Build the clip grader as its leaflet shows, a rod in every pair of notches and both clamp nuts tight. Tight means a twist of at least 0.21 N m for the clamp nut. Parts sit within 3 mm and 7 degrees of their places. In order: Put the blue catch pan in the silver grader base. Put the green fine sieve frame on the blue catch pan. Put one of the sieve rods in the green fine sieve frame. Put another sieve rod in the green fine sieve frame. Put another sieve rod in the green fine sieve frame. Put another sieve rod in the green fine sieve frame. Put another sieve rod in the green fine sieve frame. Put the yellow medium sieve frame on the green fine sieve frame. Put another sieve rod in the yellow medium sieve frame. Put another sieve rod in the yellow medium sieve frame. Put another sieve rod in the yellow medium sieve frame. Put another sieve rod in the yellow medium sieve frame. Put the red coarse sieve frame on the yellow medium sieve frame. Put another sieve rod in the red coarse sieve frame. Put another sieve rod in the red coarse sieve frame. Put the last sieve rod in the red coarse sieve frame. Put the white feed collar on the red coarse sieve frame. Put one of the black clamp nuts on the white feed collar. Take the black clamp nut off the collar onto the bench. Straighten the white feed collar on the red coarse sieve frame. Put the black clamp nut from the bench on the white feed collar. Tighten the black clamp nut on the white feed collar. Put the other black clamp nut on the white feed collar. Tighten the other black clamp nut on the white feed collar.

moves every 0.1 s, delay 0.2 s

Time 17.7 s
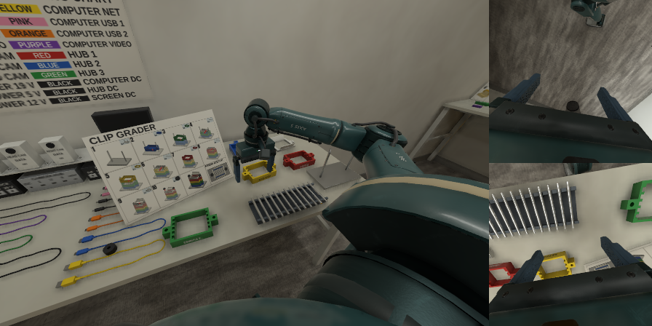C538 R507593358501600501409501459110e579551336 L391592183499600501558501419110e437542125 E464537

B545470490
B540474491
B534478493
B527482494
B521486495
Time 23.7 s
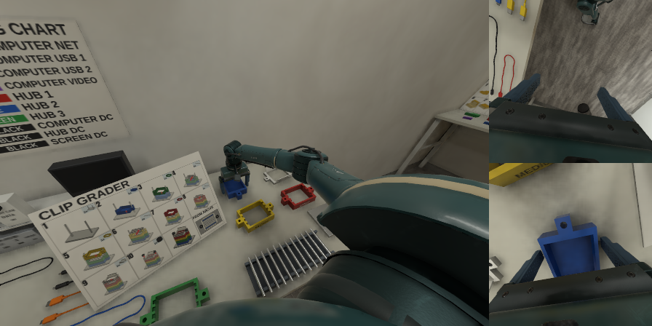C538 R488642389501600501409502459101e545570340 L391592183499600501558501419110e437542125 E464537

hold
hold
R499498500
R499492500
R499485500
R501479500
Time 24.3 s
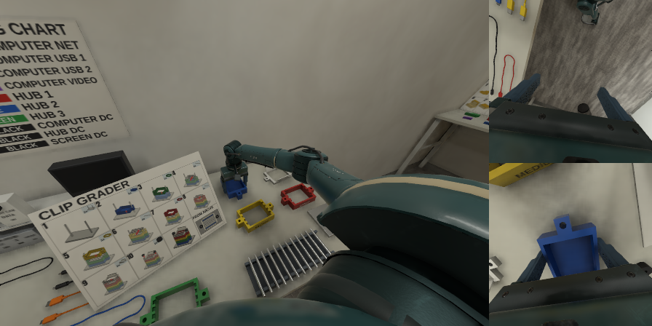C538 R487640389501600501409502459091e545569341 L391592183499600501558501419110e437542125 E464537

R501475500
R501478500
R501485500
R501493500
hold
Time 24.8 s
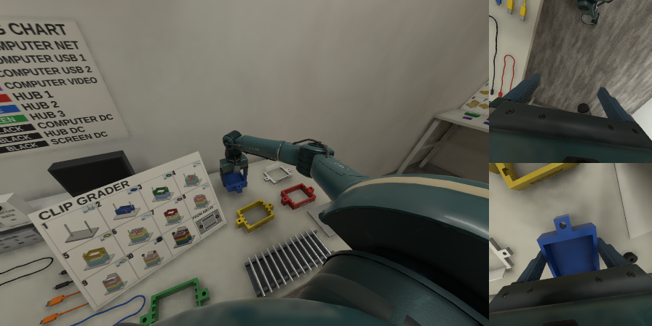C538 R488630389501600501409502459091e548565342 L391592183499600501558501419110e437542125 E464537

hold
hold
R507493498500504500500
R516484495500508500500
R526476493500513500500
R532470490500516500500
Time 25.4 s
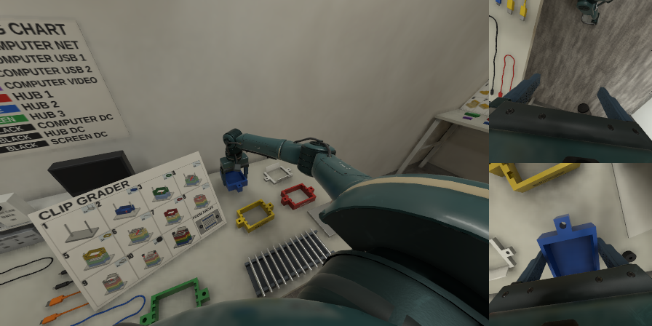C538 R490627388501600501407502463091e552564342 L391592183500600501558501419110e437542125 E464537

R537468489499517500500
R539469489499518500500
R539469489499518500500
R539470488500518500500
R540472485500518500500
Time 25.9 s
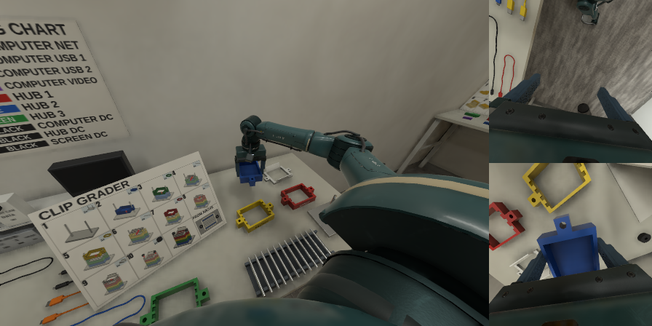C538 R511609382501600500400501497091e574556338 L391592183499600501558501419110e437542125 E464537

R542474482499519499500
R543476482499518499500
R543479482499518500500
R542481482499518500500
R543482481500518500500
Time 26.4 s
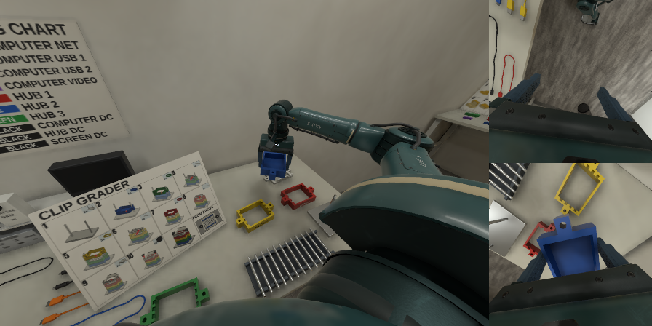C538 R534596374502600500405502531091e594547326 L391592183499600501558501419110e437542125 E464537

R542483480500518500500
R542485479499518500500
R544488478499518500500
R546491478500518500500e523480456
R546494478500518500500e518483457
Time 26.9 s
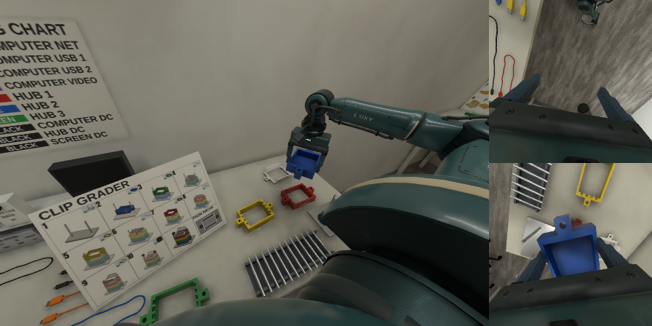C538 R556588364501600499419502559091e610534306 L391592183499600501558501419110e437542125 E464537

R546498478500518500500e515485456
R546503479500518499500e511485458
R544509480499518500500
R539518483499517500500
R531524488500515499500
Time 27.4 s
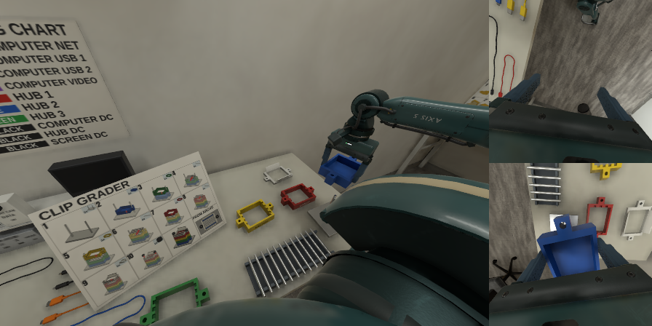C538 R581587352501600499443502582091e617526283 L391592183499600501558501419110e437542125 E464537

R519523493500511499500
R507517498500507500500
R501509500
hold
hold
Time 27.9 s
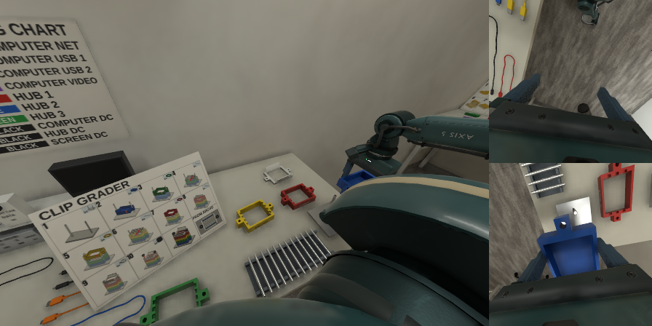C538 R593598347500600498462502593091e618525278 L391592183499600501558501419110e437542125 E464537

hold
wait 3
R496502504
R493504508
R493505510
R494505510501500500500
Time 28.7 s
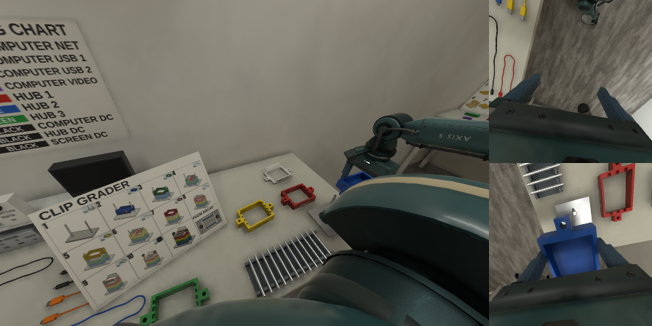C538 R591599348500600498462502593091e618525280 L391592183499600501558501419110e437542125 E464537

R495505506
R497504501
R498504499
R499503498
R499504499
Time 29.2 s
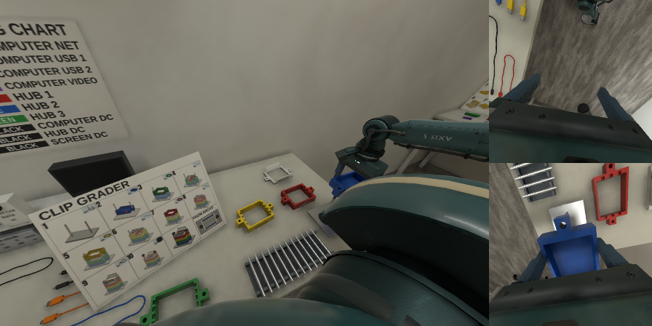C538 R589602352500600499462501593091e617526284 L391592183499600501558501419110e437542125 E464537

R499504499
hold
hold
hold
hold
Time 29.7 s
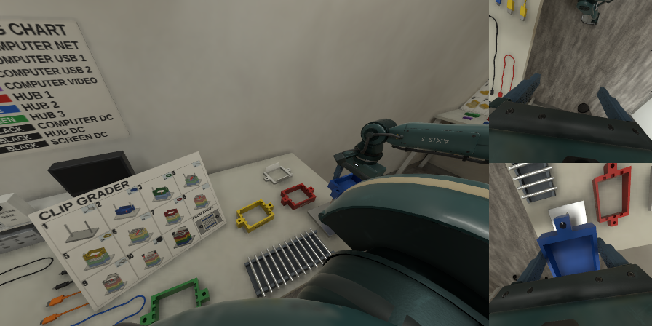C538 R588604351500600499462501593091e617526284 L391592183499600501558501419110e437542125 E464537

R500511500e500504503
R500523501e499508509
R500533501
R500538500
R501540499
R500541499
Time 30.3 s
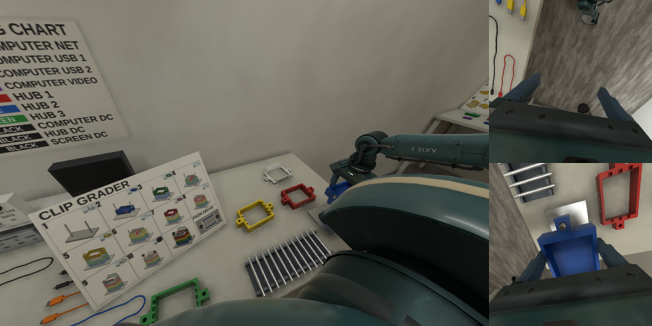C538 R588617351500600498462501593091e617529288 L391592183499600501558501419110e436542125 E464537

R500540500
R500537500
R500527501
R500515500
R500506500
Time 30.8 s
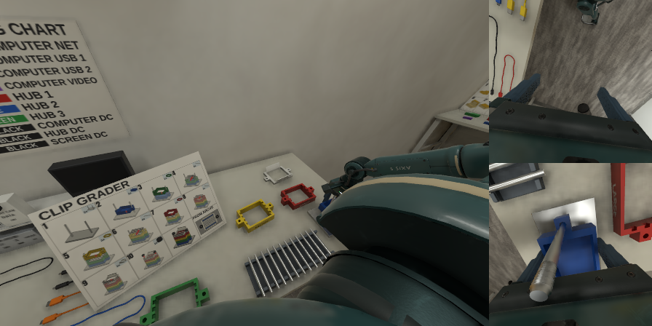C538 R588637351500600498462501593091e614533299 L391592183499600501558501419110e437542125 E464537

hold
hold
R500501500500500499519
hold
hold
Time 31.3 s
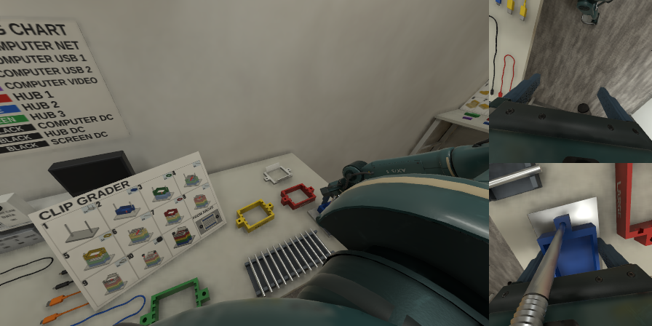C538 R589639351500600498462502593097e613534300 L391592183499600501558501419110e437542125 E464537

hold
R500498500
R501489500e504500491
R500478500e506496485
R496465500
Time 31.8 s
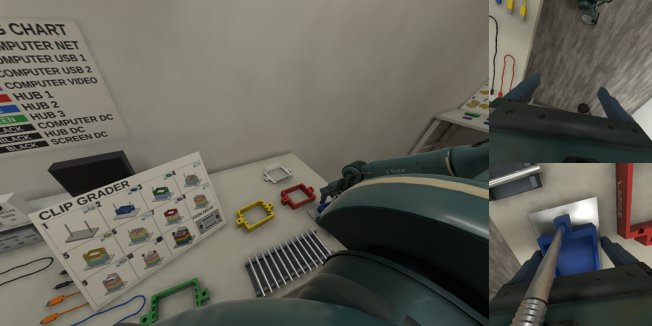C538 R589637351501600498462502593110e614533298 L391592183499600501558501419110e437542125 E464537

R489457498
R475462495
R462471491
R453481488
R449488485e496508514
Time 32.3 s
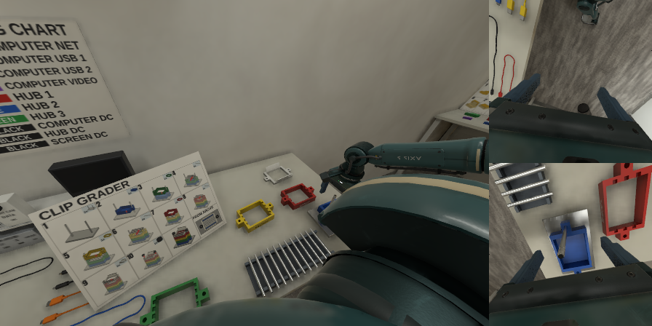C538 R579618349501600499462502593110e616530292 L391592183499600501558501419110e437542125 E464537

R449493483e495512518
R451495482500501501500
R452497482
R453498482
R453498480
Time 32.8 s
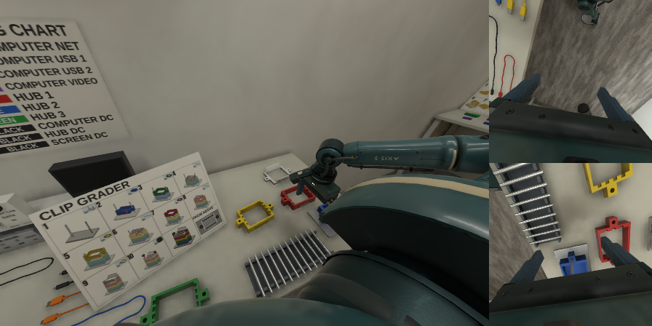C538 R551614340501600499463501593110e612535302 L391592183499600501558501419110e437542125 E464537

R453499479
R453500478500501500500
R452500477
R452500476
R454500476
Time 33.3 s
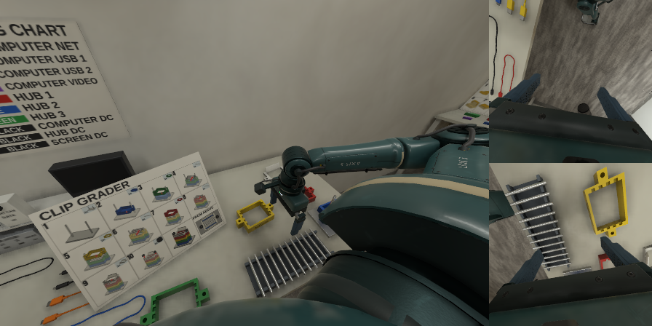C538 R523613328501600499464501593110e599545322 L391592183499600501558501419110e437542125 E464537

R455500476
R455500476e446519529
R453501476
R453502475
R454503473500501500500
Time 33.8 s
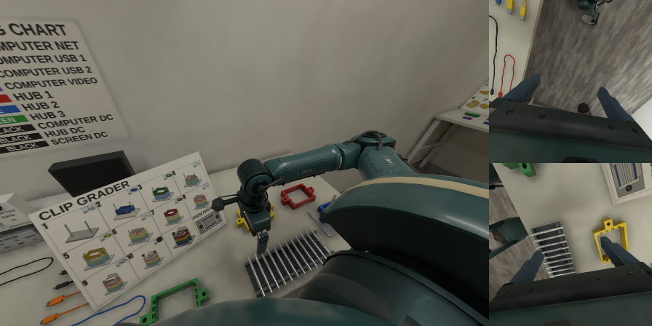C538 R500613316501600499464501593110e570557339 L391592182499600501558501419110e437542125 E464537

R456504472
R457504472
R457504471
R458505470
R459506469
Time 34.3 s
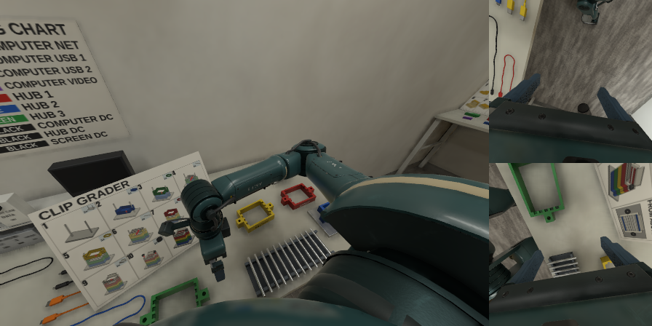C538 R473615299501600499465501594110e537566342 L391592183499600501558501419110e437542125 E464537

R460507469
R460510467
R466514469
R474518473500501501500
R485519483
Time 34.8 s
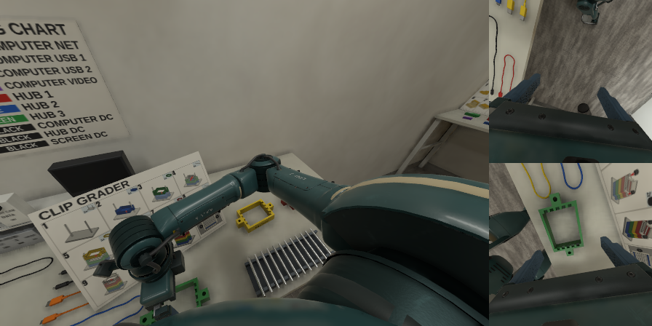C538 R453621282501600499465501594110e510572332 L391592183499600501558501419110e437542125 E464537

R494517494
R499510500
hold
hold
hold
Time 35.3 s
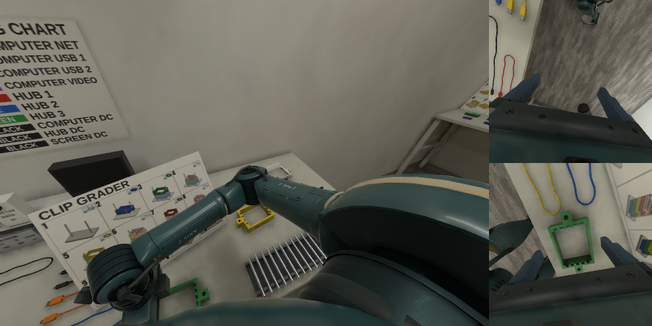C538 R450627280501600499466501594110e506575328 L391592183499600501558501419110e437542125 E464537

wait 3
R499510501
R498520501500499499500
R498527501
R498529500
R499523500
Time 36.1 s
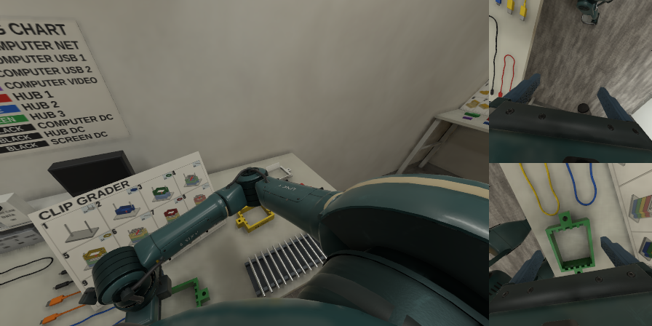C538 R450633280501600499465501594110e506578326 L391592183499600501558501419110e437542125 E464537

R500515500
R500507500
hold
hold
R500500500
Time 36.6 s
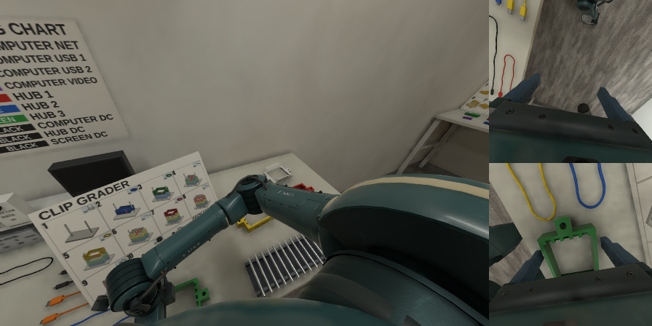C538 R449642280502600499465501594110e507580325 L391592183499600501558501419110e437542125 E464537

R500500500500500500465
hold
hold
hold
hold
hold
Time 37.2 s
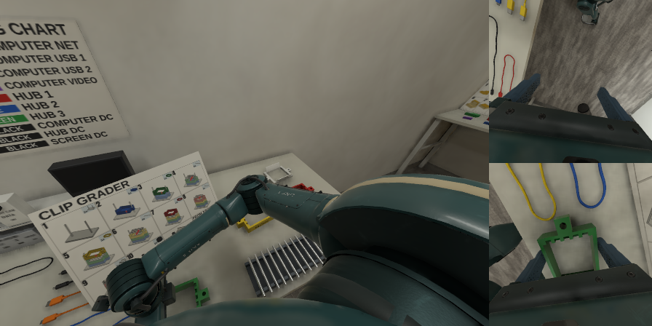C538 R449642280501600499465501594092e507580325 L391592183499600501558501419110e437542125 E464537

R500499500
R499493501
R499485502500501501500
R500477501
R501474500500500500500
R501479499
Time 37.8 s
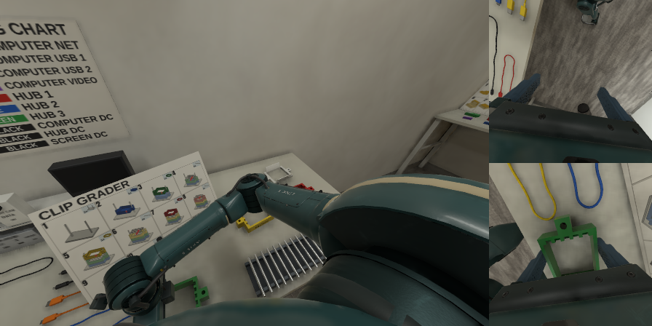C538 R449636280500600499466501594091e507578326 L391592183499600501558501419110e437542125 E464537

R500486499
R500493499
hold
hold
hold
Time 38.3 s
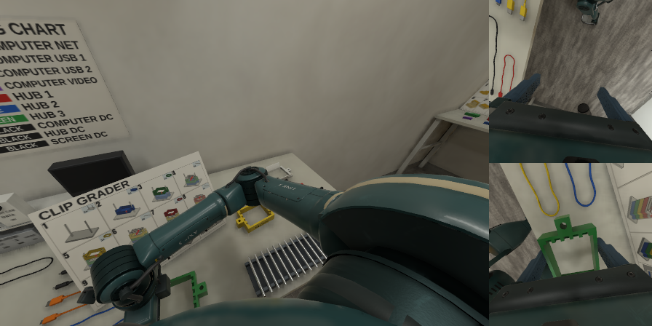C538 R449629280501600499465501594091e506575327 L391592183499600501558501419110e437542125 E464537

R506497509
R513494519
R520492530
R523491534
R518492528
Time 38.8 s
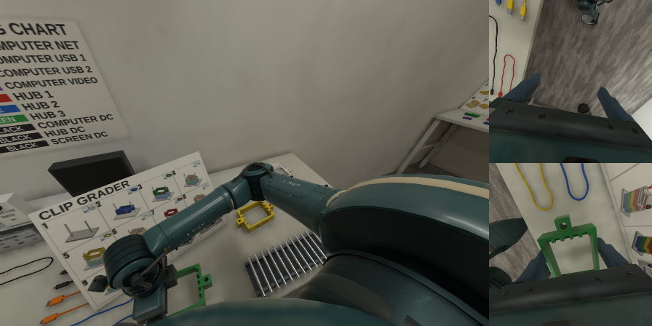C538 R455627288500600499465501594091e513573333 L391592183499600501558501419110e437542125 E464537

R512494519
R506497509
hold
hold
hold
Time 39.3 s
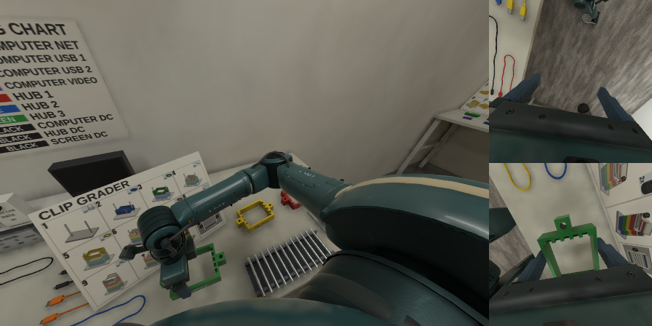C538 R460624296501600499465501594091e522570337 L391592183499600501558501419110e437542125 E464537

hold
B499500499
B498497492
B497492477
B494486461
B492481448
B490478438
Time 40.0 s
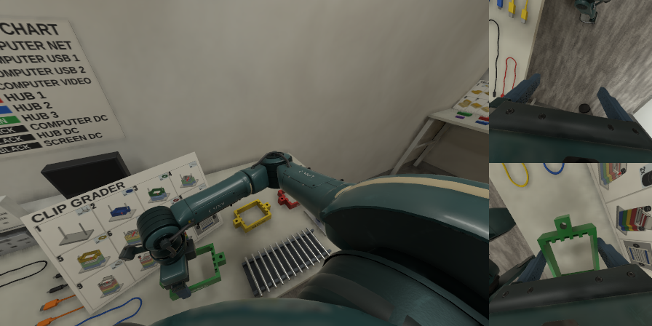C538 R461624296501600499465501594091e522570337 L391592183500600501558501419110e437542125 E464537

B489476432
B488476431
B489477434
B490479440
B492483451
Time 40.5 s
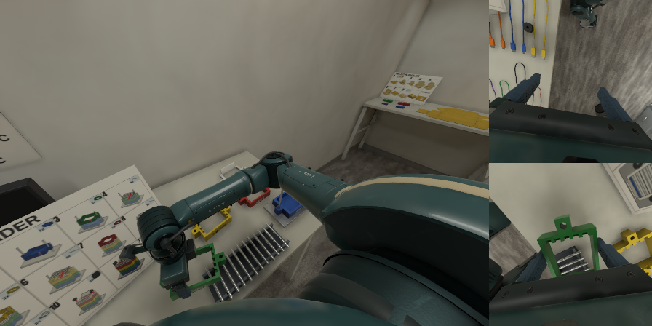C538 R460624296501600499465501594091e526570337 L391592182500600501558501419110e435542127 E464537

B494488465
B497493479
hold
hold
hold
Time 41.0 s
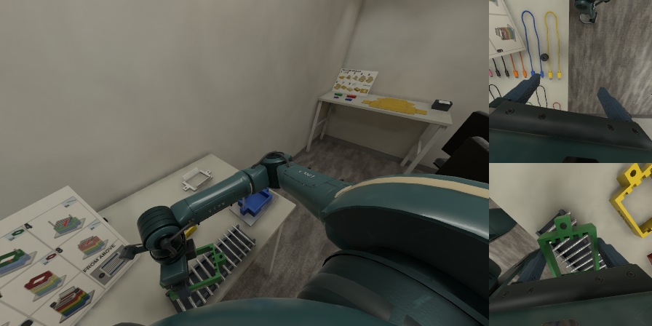C538 R460624296500600499465501594091e522570337 L391592182499600501558501419110e436542125 E464537

hold
hold
hold
hold
R507495506
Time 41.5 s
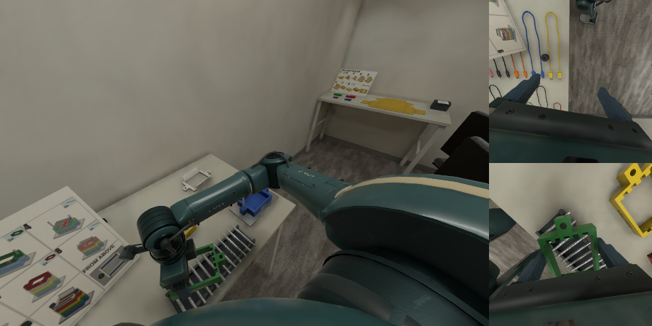C538 R460624296501600499465501594091e522570337 L391592183499600501558501419110e437542125 E464537

R515488514500499500500
R523480522500496500500
R529474527500494500500
R531472531500493499500
R530473532500492499500
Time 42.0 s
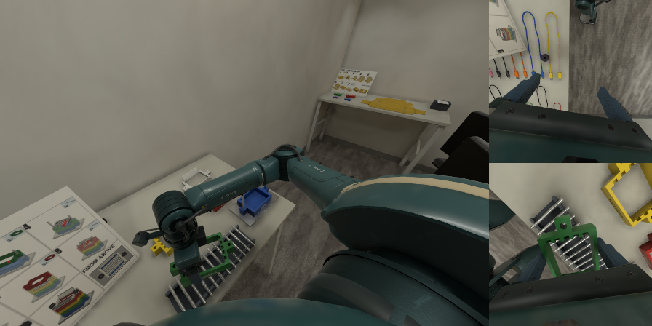C538 R470616305500600499460501592091e534565342 L391592183500600501558501419110e437542125 E464537

R529474532500492499500
R528475532500492500500
R527476534500492500500
R527477536500493499500
R528478537500493499500
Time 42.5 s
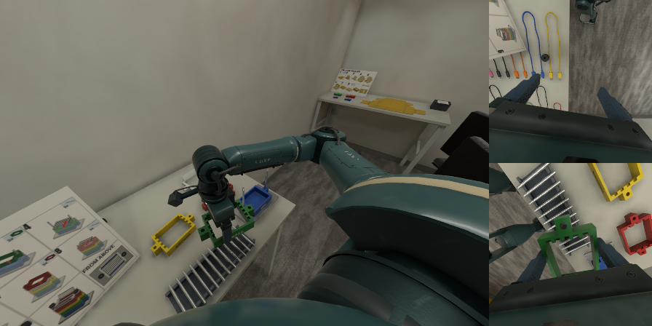C538 R485602323500600499447501585091e557554344 L391592183499600501558501419110e437542125 E464537

R528480538500492500500
R527483539501492500500
R526486541501492499500
R526491543500492499500
R526498543500493500500
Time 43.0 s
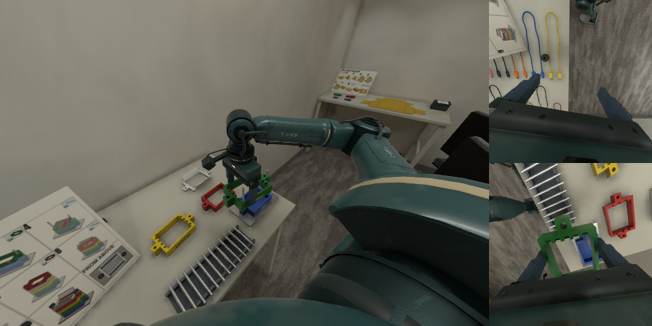C538 R500592344501600499435501576091e575548339 L391592183499600501558501419110e437542125 E464537

R525506541501493500500
R521514534501493500500
R513517521
R505515509
R501508502
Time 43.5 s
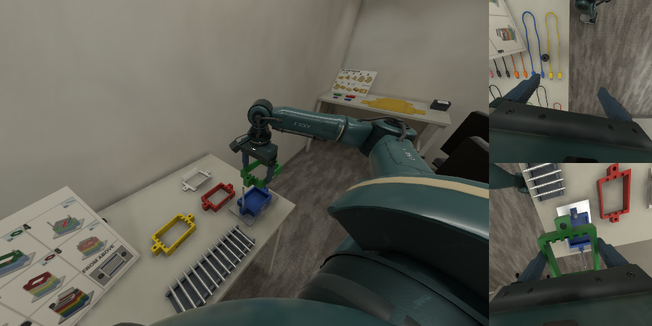C538 R512596363501600499427501568091e582548335 L391592183499600501558501419110e437542125 E464537

R500503500
hold
hold
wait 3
R495501502500499500500
R490503504
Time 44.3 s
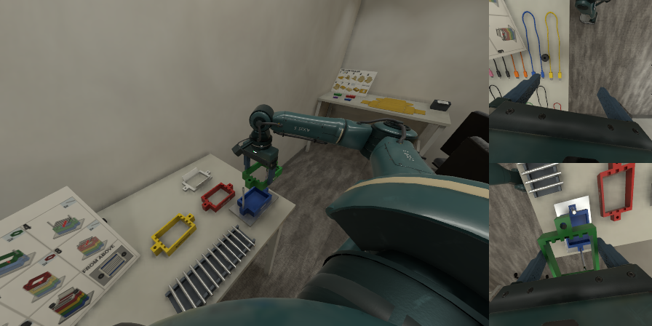C538 R512599363501600499427501568091e582548335 L391592183499600501558501419110e437542125 E464537

R488504505
R488504504e489498506
R493504502e492498504
R497503500
R499504498
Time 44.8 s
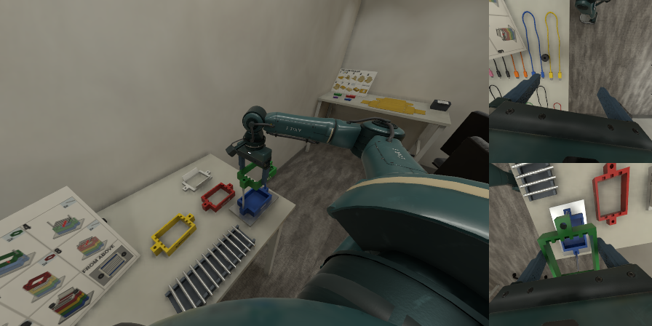C538 R507601365501600499426502567091e577549337 L391592183499600501558501419110e437542125 E464537

R498504498
R498504498
R499504499
R499503499
hold
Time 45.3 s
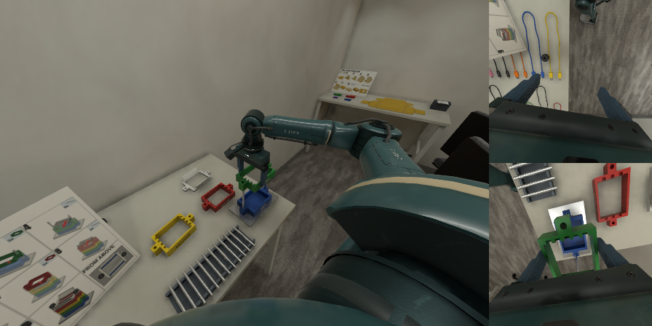C538 R506603365502600500426501568091e577549337 L391592183499600501558501419110e436542125 E464537

hold
R499508499
R499518498
R498526499
R498539499
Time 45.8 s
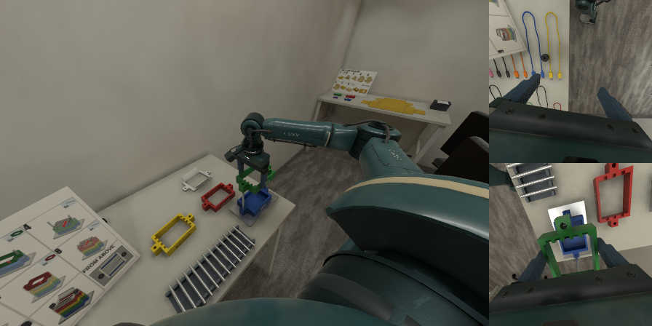C538 R506605365501600500426501568092e577550338 L391592183499600501558501419110e436542125 E464537

R499553499
R499541499
R499530498
R499527499
R498522499
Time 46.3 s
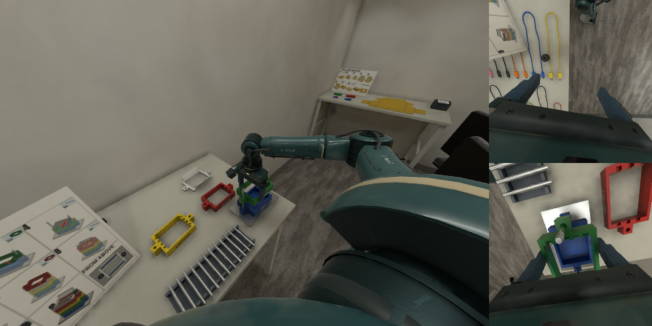C538 R506626365501600500426501568091e576556337 L391592183499600501558501419110e436542125 E464537

R498513499
R499505499
hold
hold
R499500499499499500519
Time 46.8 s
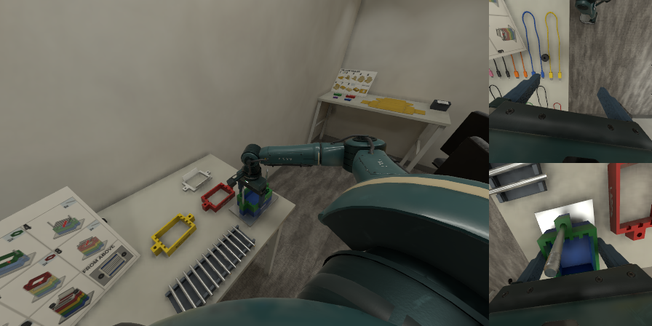C538 R506631365502600500426501568091e575559337 L391592183499600501558501419110e437542125 E464537

hold
hold
R500500500
hold
hold
R500497500
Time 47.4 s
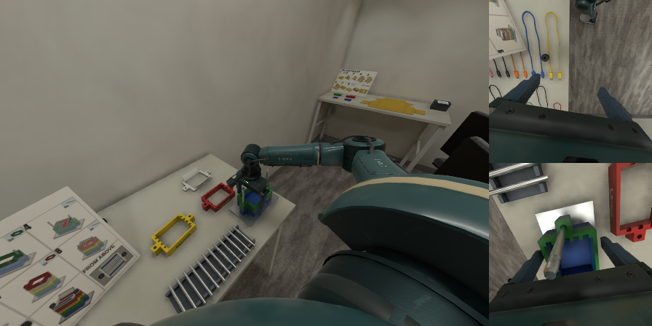C538 R506631364502600499426502567110e574559337 L391592183499600501558501419110e437542125 E464537

R500491500
R500486501
R501487500
R500491500
hold
R500499500
